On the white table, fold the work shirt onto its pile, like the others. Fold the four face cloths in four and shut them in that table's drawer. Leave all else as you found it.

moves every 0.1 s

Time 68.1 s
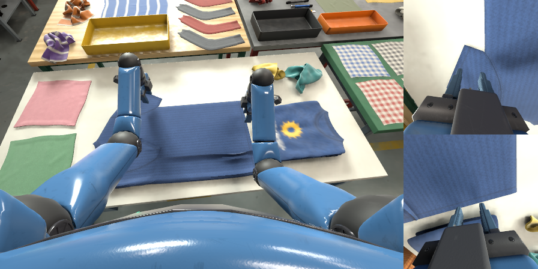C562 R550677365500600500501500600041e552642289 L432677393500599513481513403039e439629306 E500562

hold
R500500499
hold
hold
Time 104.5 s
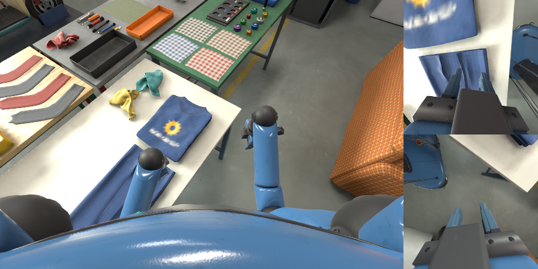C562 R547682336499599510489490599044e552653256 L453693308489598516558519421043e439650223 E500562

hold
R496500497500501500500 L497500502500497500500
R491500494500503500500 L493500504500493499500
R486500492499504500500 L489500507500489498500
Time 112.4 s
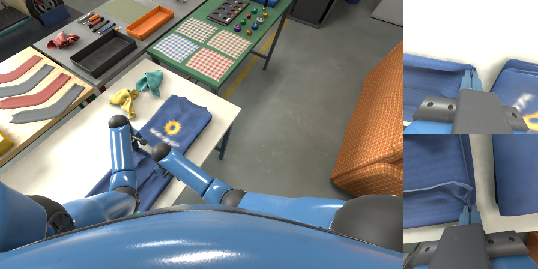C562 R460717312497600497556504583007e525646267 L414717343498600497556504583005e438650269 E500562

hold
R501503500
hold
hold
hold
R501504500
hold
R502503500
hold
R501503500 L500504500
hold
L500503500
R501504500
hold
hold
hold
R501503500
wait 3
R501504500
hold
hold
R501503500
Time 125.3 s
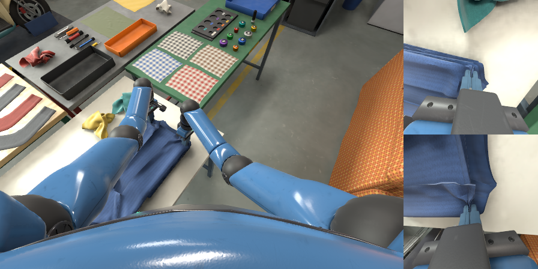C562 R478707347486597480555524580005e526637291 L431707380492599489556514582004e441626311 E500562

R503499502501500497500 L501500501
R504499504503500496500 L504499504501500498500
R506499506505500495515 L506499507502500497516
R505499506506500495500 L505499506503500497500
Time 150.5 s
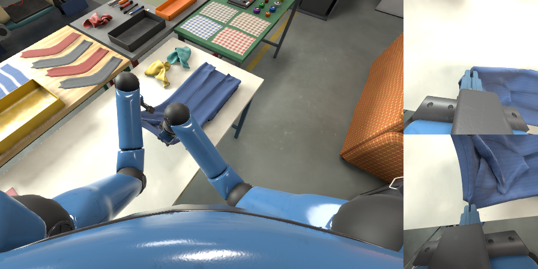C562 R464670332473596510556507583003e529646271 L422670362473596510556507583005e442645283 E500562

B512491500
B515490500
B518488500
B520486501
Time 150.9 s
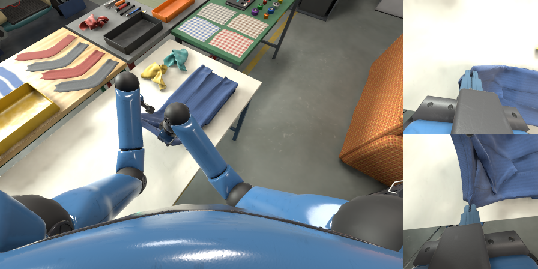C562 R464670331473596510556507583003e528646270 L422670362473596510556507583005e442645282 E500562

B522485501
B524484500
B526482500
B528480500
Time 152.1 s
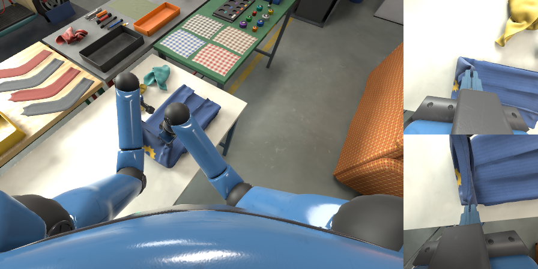C562 R464670331473596510556507583003e528646269 L421670362473596510556507583005e441645281 E500562

B537474500
B537474500
B538474500
B537475500
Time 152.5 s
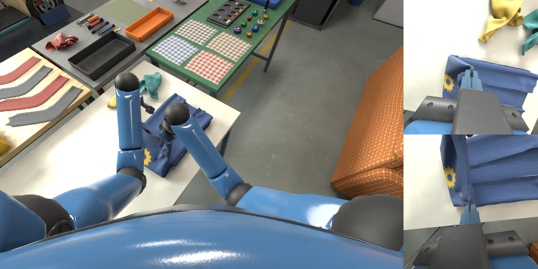C562 R464670331473596510556507583003e528646269 L421670362473596510556507583005e441645281 E500562

B536475500
B535476500
B534476500
B532477500
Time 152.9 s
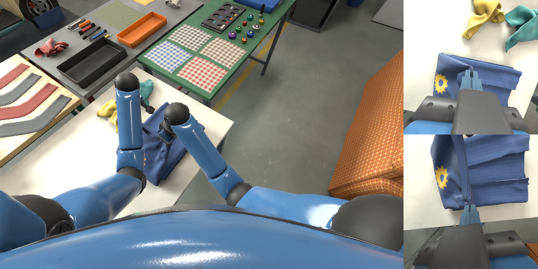C562 R464670331473596510556507583003e528646269 L422670362473596510556507583005e441645281 E500562

B531478501
B529480501
B527481500
B526483500
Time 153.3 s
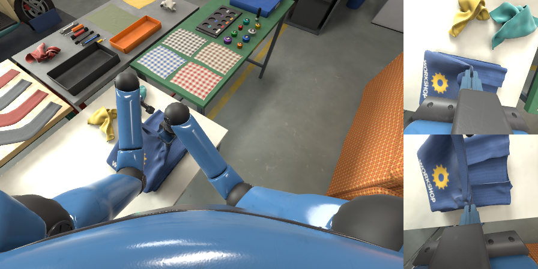C562 R464670331473596510556507583003e528646269 L421670362473596510556507583005e441645281 E500562

B524484500
B521485500
B518487500
B516489500
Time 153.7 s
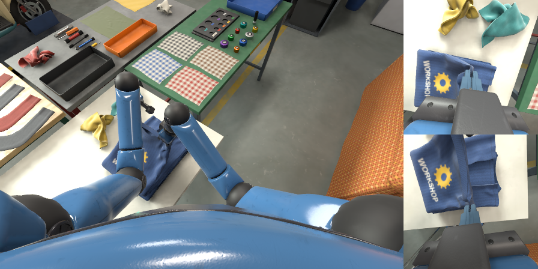C562 R464670331473596510556507583003e528646270 L421670362473596509556507583005e441645282 E500562

B513491500
B511493500
B508495500
B505496500
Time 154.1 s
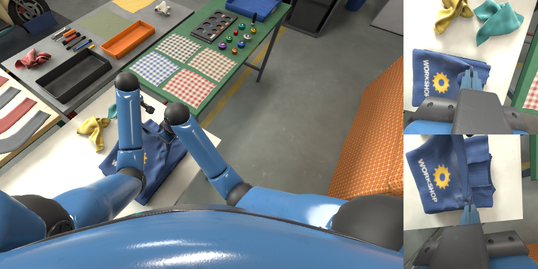C562 R464670331473596510556507583003e529646271 L421670362473596510556507583005e442645282 E500562

hold
hold
hold
hold
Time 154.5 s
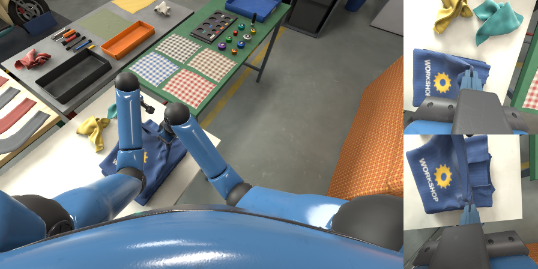C562 R464670331473596510556507583003e529646271 L421670362473596510556507583005e442645283 E500562

hold
hold
hold
hold
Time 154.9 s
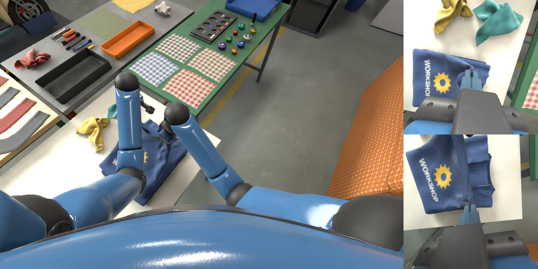C562 R464670331473596510556507583003e529646271 L421670362473596510556507583005e442645283 E500562

hold
R501504500499500501500 L501504500499500501500
R503509502497500501500 L502509501497500501500
R505514503495499502500 L504514503495499502500
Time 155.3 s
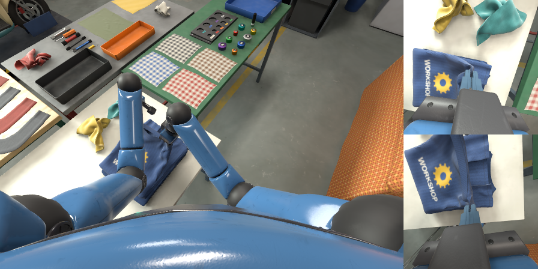C562 R465673332472596507556510582003e530646272 L422673363472596506555511583005e443645284 E500562

R505518504494499503500 L505518505494499503500
R506520505493499503500 L506519505494500503500
R506519505493499503500 L506518504494500503500
R505518505493499503500 L505518504494499503500
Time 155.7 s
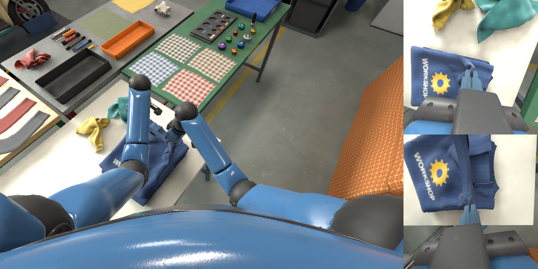C562 R467682334468595496554522582003e532646273 L425682365468595497554521581005e444643287 E500562

R505518505493499503500 L505519505493499503500
R505518506492499503500 L504518506493499503500
R505519506491499503500 L504519506493499502500
R505519506491499503500 L505519506493499502500
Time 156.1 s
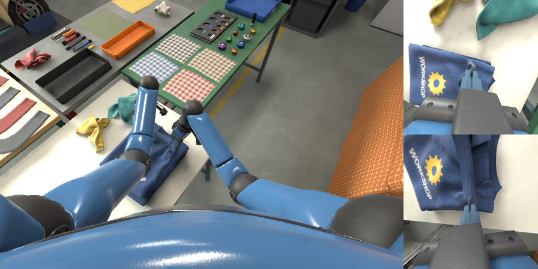C562 R470691337464592483551535579003e532645278 L426691367464592485551533579005e446638295 E500562

R505518506491498503500 L505518507493499502500
R505518505491498502500 L505518506493499502500
R504518505491499502500 L504517505494499502500
R503515503493499502500 L503514504495499502500
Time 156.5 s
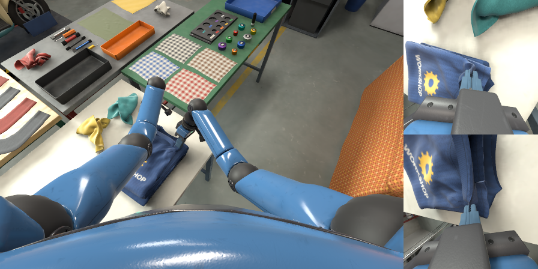C562 R471699339461587470548547574003e531641285 L428699370461589475548543576005e447630305 E500562

R503510502495499501500 L502510502497499502500
R502505501 L501505500499500501500
hold
hold
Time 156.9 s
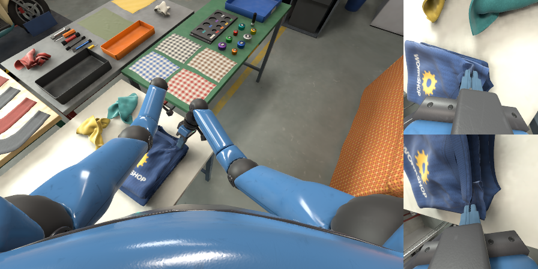C562 R472701340461586467547550573003e531639288 L429701370460587473548545575005e448626309 E500562

L500500500500500499500
hold
R500499500501500499500 L500499501501500499500
R501498501503500497500 L501498501502500498500
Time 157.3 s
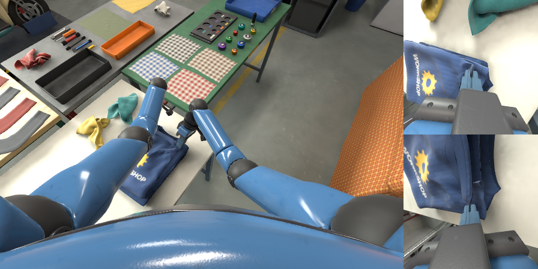C562 R472701339461586468547549573003e531640288 L429701370461588473548544576005e448626309 E500562

R502496501505500495514 L501497501504500495503
R502496500507500493505 L501495502506500493500
R502496500508500492518 L501496501506501492516
R501496500508500491500 L500497501507501491500
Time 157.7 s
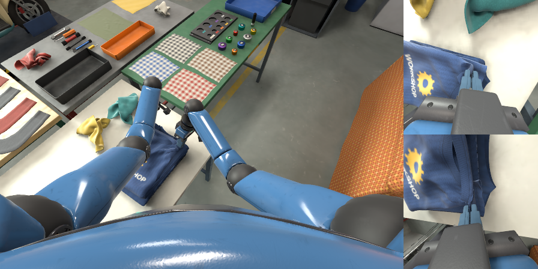C562 R473699340471593478552534578006e530641285 L430699371471594482553531579013e446632304 E500562

R501498500509501491529 L500498501507500491529
R500499499509501491500 L500499500507500491500
R500500499508500490530 L500500499507500491515
R499500499508500490500 L500500499507500491500
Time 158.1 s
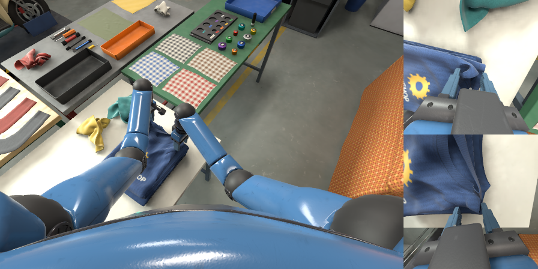C562 R473699340486599491556516581050e528643280 L429698371485599493556515581049e443637296 E500562

R499500499507500492508 L499500499506500492508
R499500499505500494500 L499500499504500493500
R500500499503500496500 L500501499503500496500
R500500500501500498500
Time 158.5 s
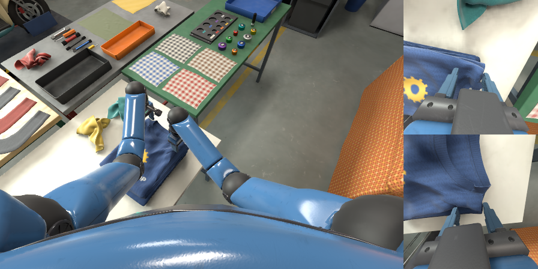C562 R473699340493600498557506582057e527643278 L429699371493600499557505582056e441640292 E500562

L500500500500500500500
hold
hold
hold
R500492499501500499500 L500491500501500500500
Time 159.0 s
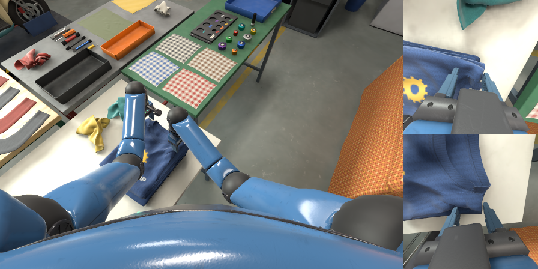C562 R473699340494600498557505582057e526643278 L429699371493600499557505582056e441640292 E500562

R501483499502500499500 L499482500502500500500
R502476499503500499500 L498476500504500500500
R503473498504500499500 L497473501505501500500
R502475496504500500500 L494476501505503502500
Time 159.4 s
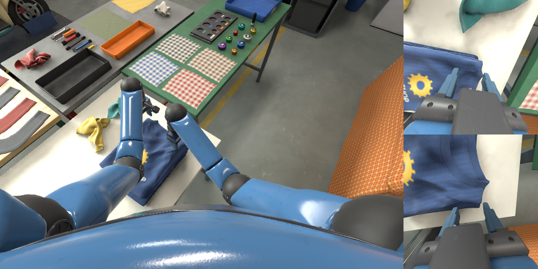C562 R473689339495600502557501582057e527643277 L428689371493600504558500582056e440641290 E500562

R501478494503500502500 L491481501506505503500
R500480491503500503500 L486484500506506504500
R498482487503500503500 L480484500506506504500
R496484484503500503500 L475485499506506504500
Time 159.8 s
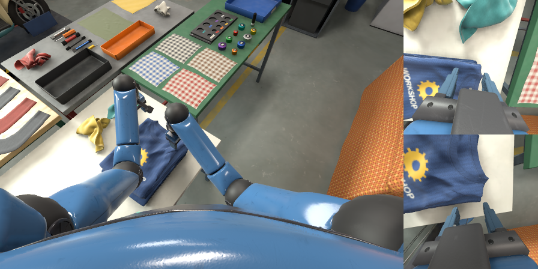C562 R473680335491599508557499582057e528645273 L422681372488598515565496576056e439643286 E500562

R496485481503500503500 L471487498506506504500
R494486478503500503500 L466489498506506504500
R493488476503500503500 L463490497506506504500
R493491473503500503500 L459492496506506504500
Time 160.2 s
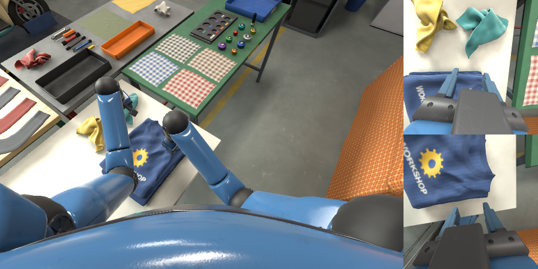C562 R471674327487598512558497582057e531648267 L409676371485596524571494570056e435645282 E500562

R493494472503500503500 L457494497506506504500
R493496476502500503500 L463496497505505503500
R495498482501500502500 L473498497503503502500
R498499490501500501500 L485500499
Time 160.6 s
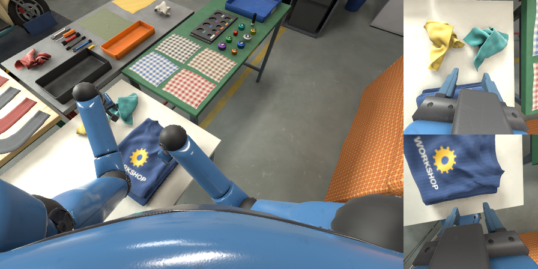C562 R468672315483597516558497582057e534650261 L391674369483593533577492563056e431645280 E500562

L496500500501500501500
hold
hold
R500500500 L500500500
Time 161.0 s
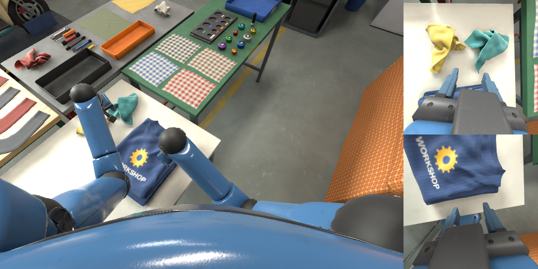C562 R468671314482597517558496582057e534650260 L390674369482592534577492563056e430645279 E500562

hold
hold
R500500501
hold
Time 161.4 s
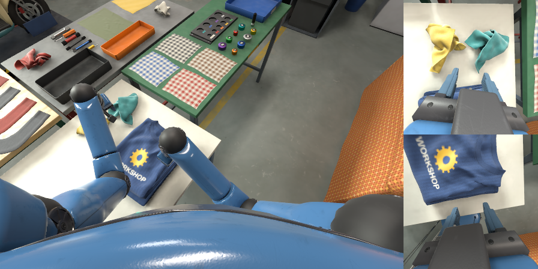C562 R468672315482597517558496582057e534650260 L390674369482592534577492563056e430645279 E500562

hold
hold
L496502494498500499503
L492505488496500498497
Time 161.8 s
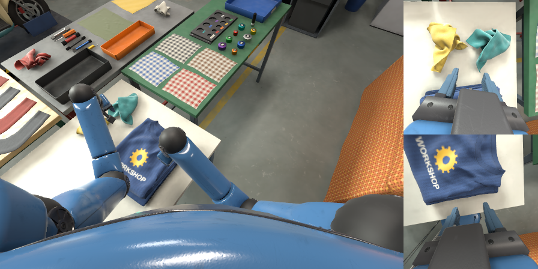C562 R468672315482597517558496582057e534650260 L389675367483593532577493563056e430645279 E500562

L488508483495500498500
L485511479493500497495
L484514477492500497500
L484514477492500497500
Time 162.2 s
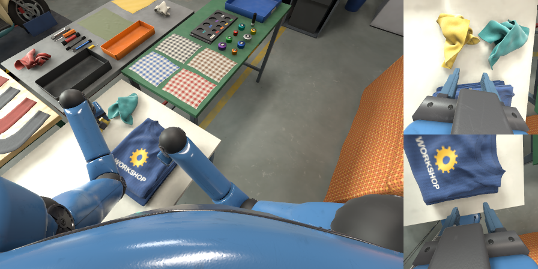C562 R468672315482597517558496582057e534650260 L382680358487597522577496564051e427645278 E500562

L485515478493500497500
L486515478493500497496
L486517478493500498500
L486518480494500498500
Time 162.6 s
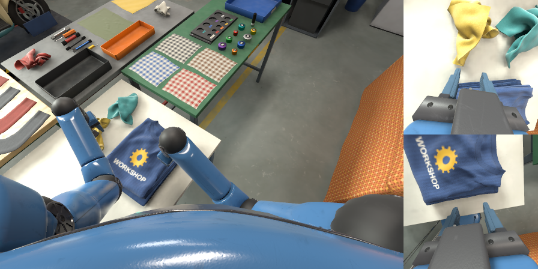C562 R468672315482597517558496582057e534650260 L377687350491599513577499564047e424645276 E500562

L487519480495500498500
L488519481495500498497
L491516485496499499507
L493511490497499499500
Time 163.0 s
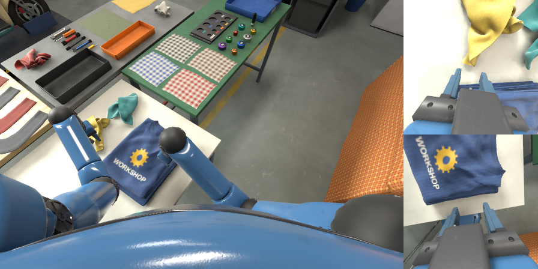C562 R468672315482597517558496582057e534650260 L371696341494600505577501564044e423645275 E500562

L497505494
L499501498
hold
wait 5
L501499501
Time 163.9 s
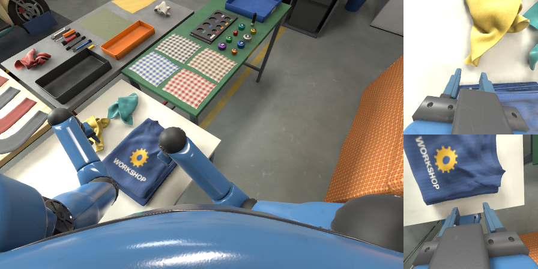C562 R468672315482597517558496582057e534650260 L370696340495600504577502564044e422645275 E500562

hold
hold
hold
L499500499500504500500
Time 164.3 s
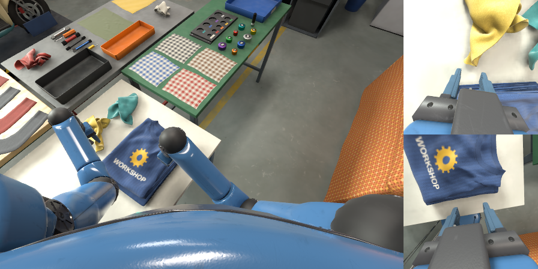C562 R468672315482597517558496582057e534650260 L371696340495600504577502564044e422645275 E500562

L497500498499508500500
L496501498499512500500
L495501498499515500504
L495501498499516499500
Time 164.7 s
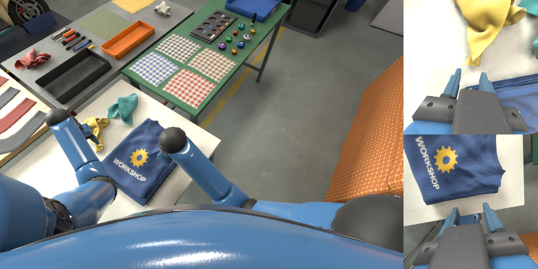C562 R468672315482597517558496582057e534650260 L369697339496600503588502547044e421645275 E500562

L496501498499517499500
L496502498499517500500
L496503499499516500500
L497504499498516499500
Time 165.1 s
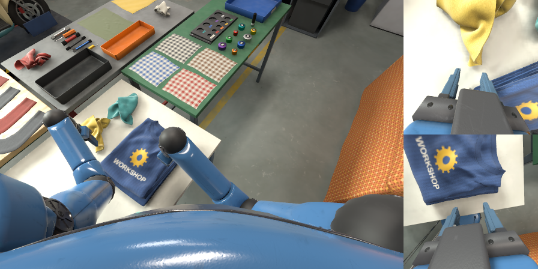C562 R468672315482597517558496582057e534650260 L367698339497600503597502523048e419644276 E500562

L498505499498517499500
L498505500499517500500
L498505500499516500500
L498505500499516499500
